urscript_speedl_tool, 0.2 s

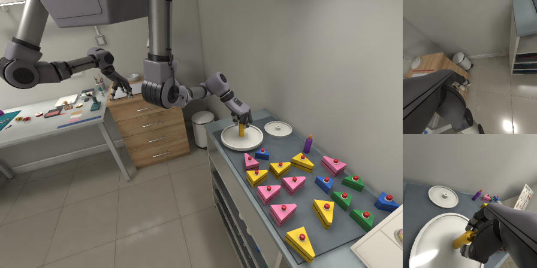R 131 501 750, -1 100 0, 88 1 -48, 28, tips 15 25 124, 22 69 125, 5 68 125, -11 40 66, -27 38 59. L -475 392 952, -20 94 -28, -49 -34 -80, 96, tips 15 12 123, 26 -105 124, 5 -106 125, -16 -106 122, -40 -102 103. Base. Camera 604, -6 58 81, 99 11 0

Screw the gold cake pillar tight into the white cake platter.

speedl(in_tool([-0.001, -0.005, -0.003, 0.02, -0.01, -2.03]), a=5) # right
rq_move(180) # right
set_thumb([0.000, 0.000, 0.000]) # right
set_index([0.000, 0.000, 0.000]) # right
set_middle([0.000, 0.000, 0.000]) # right
set_ring([0.000, 0.000, 0.000]) # right
set_little([0.000, 0.000, 0.000]) # right
speedl(in_tool([0.000, 0.000, 0.000, 0.00, 0.00, 0.00]), a=5) # left
rq_move(0) # left
set_thumb([0.000, 0.000, 0.000]) # left
set_index([0.000, 0.000, 0.000]) # left
set_middle([0.000, 0.000, 0.000]) # left
set_ring([0.000, 0.000, 0.000]) # left
set_little([0.000, 0.000, 0.000]) # left
set_base([0.000, 0.000, 0.00])
